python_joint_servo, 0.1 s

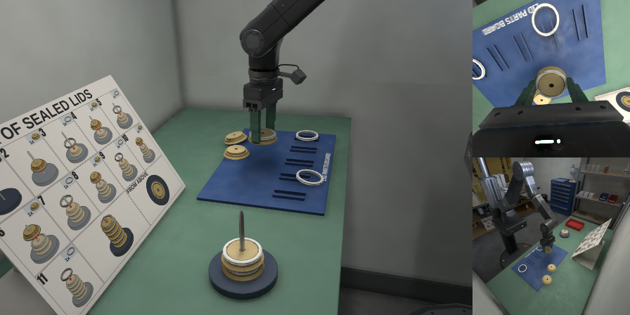R joints -3 53 78 1 48 14, 619 -32 869, 1 2 -100, 21 98 2, 62. Torso joints 490. Base. Camera 386 800 1226, 31 -84 -44, -94 -33 -4
arm.servo_j([-0.052, 0.926, 1.361, 0.022, 0.838, 0.252])
arm.gripper.move(0.062)
torso.move(0.490)
base.move(0.000, 0.000, 0.000)

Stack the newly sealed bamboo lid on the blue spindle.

arm.servo_j([-0.123, 0.874, 1.381, 0.013, 0.877, 0.294])
arm.gripper.move(0.052)
